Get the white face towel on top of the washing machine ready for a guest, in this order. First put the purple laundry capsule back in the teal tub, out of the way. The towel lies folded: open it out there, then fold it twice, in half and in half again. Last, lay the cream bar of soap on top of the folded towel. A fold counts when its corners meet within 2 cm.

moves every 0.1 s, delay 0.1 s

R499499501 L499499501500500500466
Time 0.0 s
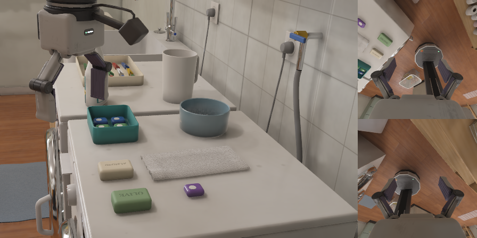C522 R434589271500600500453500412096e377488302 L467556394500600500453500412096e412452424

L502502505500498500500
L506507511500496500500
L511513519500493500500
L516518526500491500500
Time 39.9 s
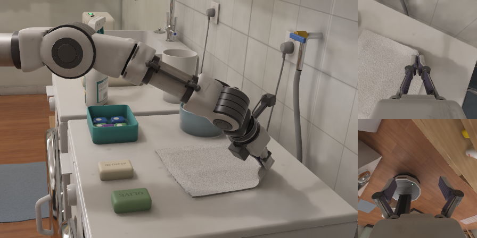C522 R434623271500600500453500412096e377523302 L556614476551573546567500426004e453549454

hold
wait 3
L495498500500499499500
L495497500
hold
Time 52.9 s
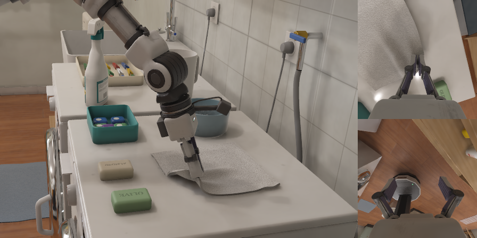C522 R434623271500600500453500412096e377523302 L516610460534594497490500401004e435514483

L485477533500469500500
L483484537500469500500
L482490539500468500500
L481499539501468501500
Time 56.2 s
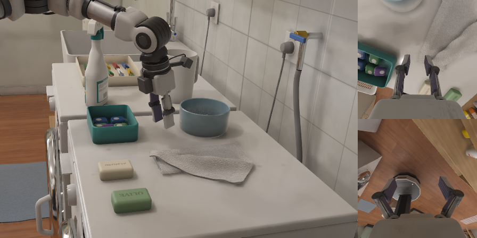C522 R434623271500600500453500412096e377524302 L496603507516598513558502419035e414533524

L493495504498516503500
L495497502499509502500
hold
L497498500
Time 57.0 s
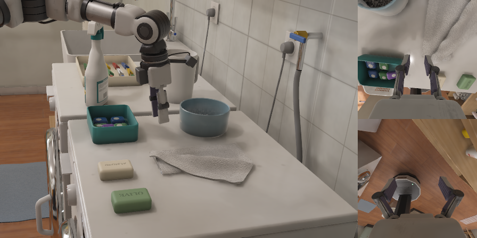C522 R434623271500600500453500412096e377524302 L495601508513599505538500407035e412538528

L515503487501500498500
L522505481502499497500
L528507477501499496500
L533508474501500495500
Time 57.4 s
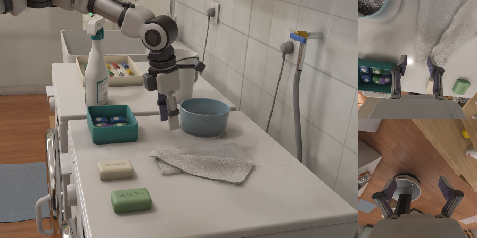C522 R434623271500600500453500412096e377524302 L502604503515599508538501408050e418527519

L536509471502500494500
L538510469502500494500
L538510469502500494500
L538509470501500494500
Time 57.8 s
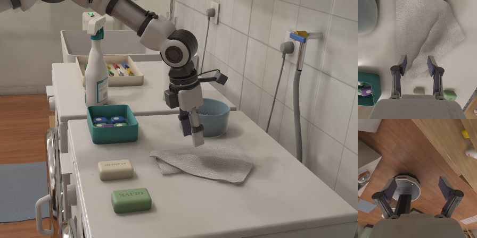C522 R434623271500600500453500412096e377523302 L517608491521597510539501408050e432521497

L537509471501500494500
L536508472502500494500
L532508475502500495500
L527506478501500495500
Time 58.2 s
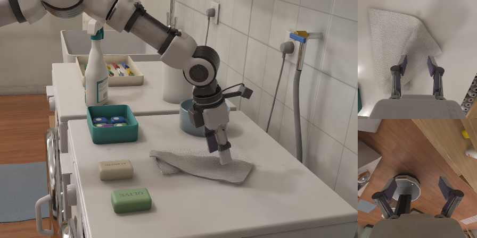C522 R434623271500600500453500412096e377523302 L532612479527595513539501408050e443526478

L520504483
L513502488500500497500
L507500493
L502499497
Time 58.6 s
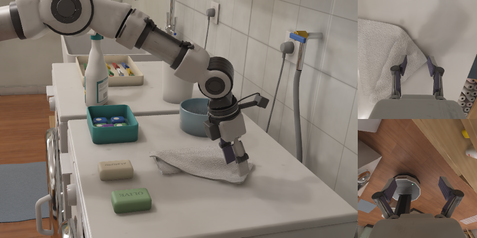C522 R434623271500600500453500412096e377523302 L540615473531594513539500408050e449534467

hold
hold
L498504499
L497510499500501499500
L497512499
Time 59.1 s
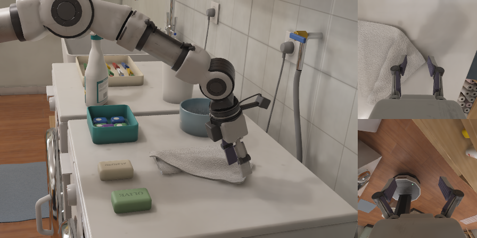C522 R434623271500600500453500412096e377523302 L540616472531594513539500408050e449535466

L498510500
L498506499
L498503499
L498501500
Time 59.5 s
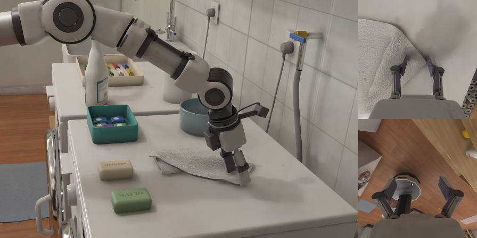C522 R434623271500600500453500412096e377523302 L540620472532594513538500408050e450538466

hold
hold
hold
L498499500500500500490
L498499499500500500490
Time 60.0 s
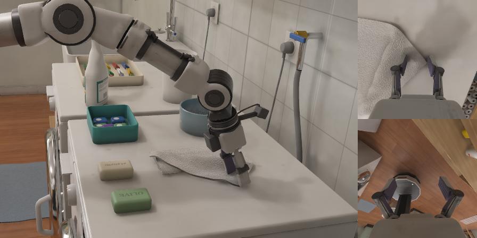C522 R434623271500600500453500412096e377523302 L540621472532594513538500408050e450538465

L498499499500500500490
L498499499500500500490
L498500500500500500490
L498500500500500499490
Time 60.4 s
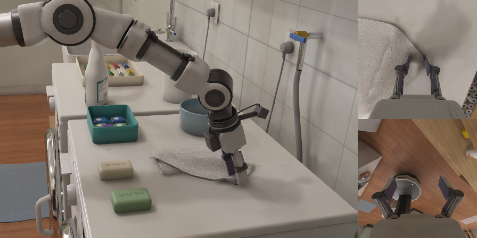C522 R434623271500600500453500412096e377523302 L540621472532594513538500408031e450538465

L498500500500500499490
L498500499500500500490
L498500499500500500490
L498500499500500500494
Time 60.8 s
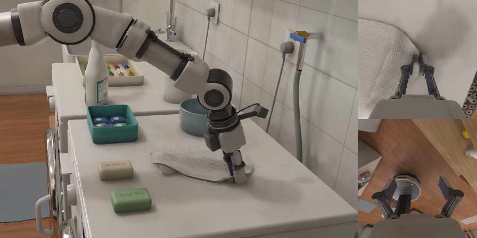C522 R434623271500600500453500412096e377523302 L540621472532594513538500408013e450538465

L498500500500500500494
hold
hold
hold
L498500500500500500490
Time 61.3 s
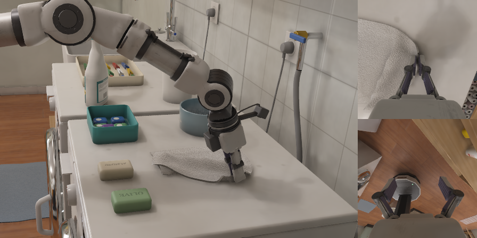C522 R434623271500600500453500412096e377523302 L540621472532594513538500408006e450538465

hold
hold
hold
L498493500500502499500
L498486501501504497500
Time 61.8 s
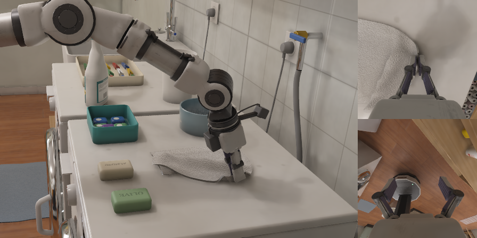C522 R434623271500600500453500412096e377523302 L540621472532594513538500407005e450538465

L499477504501508496500
L498470508502511495500
L498466515502514494500
L498467522502516493500
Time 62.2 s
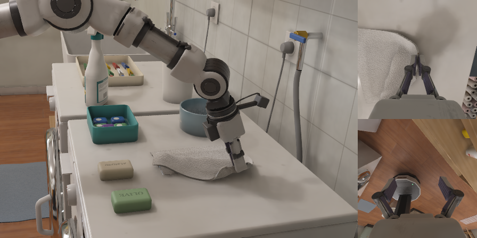C522 R434623271500600500453500412096e377523302 L541613474538592511528500404005e447531470

L498472528501516493500
L498478532501516493500
L499484535501516493500
L499491537501516493500
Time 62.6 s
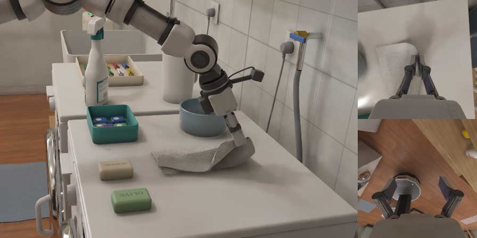C522 R434623271500600500453500412096e377523302 L541602485548588503507499400005e441525484

L499499537500516493500
L499505537500516493500
L498513535499516493500
L498518532499516493500
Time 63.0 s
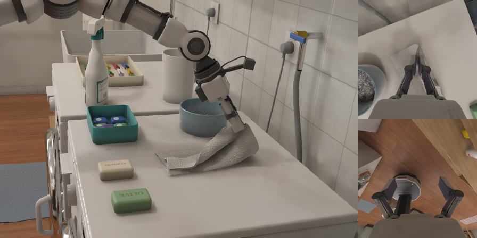C522 R434623271500600500453500412096e377523302 L542602500555583491485499401005e437530496

L498522526499515493500
L498522520499513493500
L498519513499511494500
L498513508499508496500
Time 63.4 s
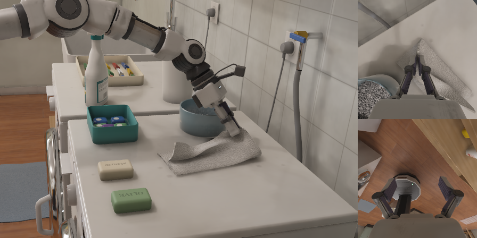C522 R434623271500600500453500412096e377523302 L542611511559578478465499406005e438542500

L497506503
L497501500500502499500
hold
hold
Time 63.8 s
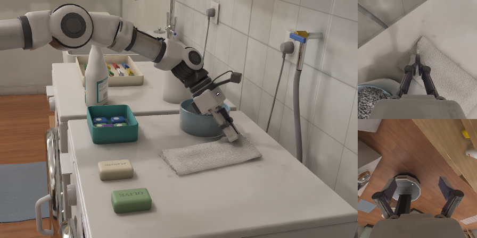C522 R434623271500600500453500412096e377523302 L542615513560575472458500409005e440549500

hold
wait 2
L497498498
hold
L497497498
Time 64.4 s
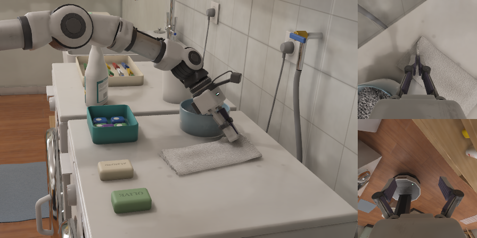C522 R434623271500600500453500412096e377523302 L542615513560575472458500409005e440549500

hold
hold
L497498499
L497498499500500500530
hold
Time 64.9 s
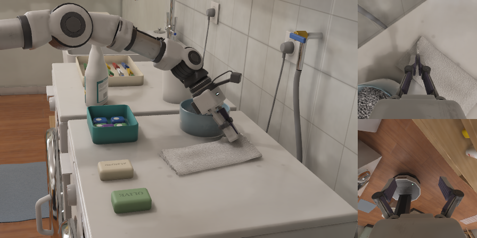C522 R434623271500600500453500412096e377523302 L542615513560575472458500409005e440548500

hold
hold
hold
hold
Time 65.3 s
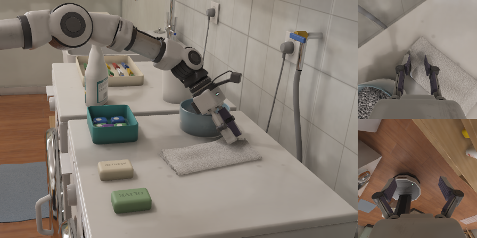C522 R434623271500600500453500412096e377523302 L542615513559575472458500409035e440548500

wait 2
L498491501500500498500
L499484503499500497500
L495477505499498498500
L490475506500496502500
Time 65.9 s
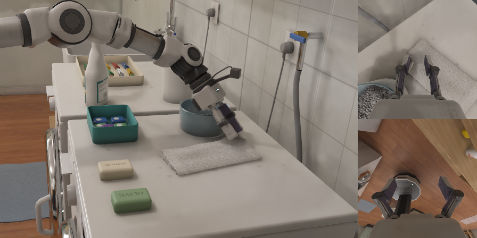C522 R434623271500600500453500412096e377523302 L542611514561574472458500409035e439547501

L484475506502490511500
L479478507504484519500
L473480508506481524500
L468482510506479525500
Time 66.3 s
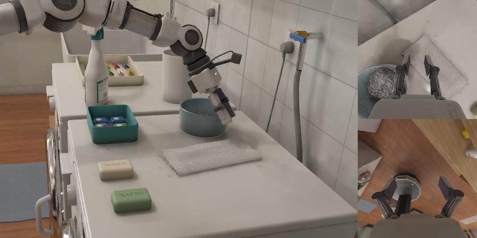C522 R434623271500600500453500412096e377523302 L537602517552584483473497404035e435538504

L461484512504477522500
L455487514502475519500
L449492516500473515500
L446495517499471512500
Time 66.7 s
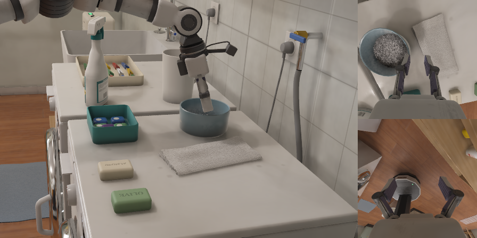C522 R434623271500600500453500412096e377523302 L522597523529596500505499400035e431530506

L449499515498472509500
L455500513498476507500
L463500510499481506500
L471500508499486505500
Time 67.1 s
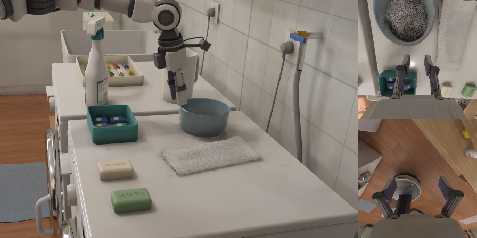C522 R434623271500600500453500412096e377523302 L504596529517598506540498408035e417532521

L482500504500492504500
L490500501
hold
hold
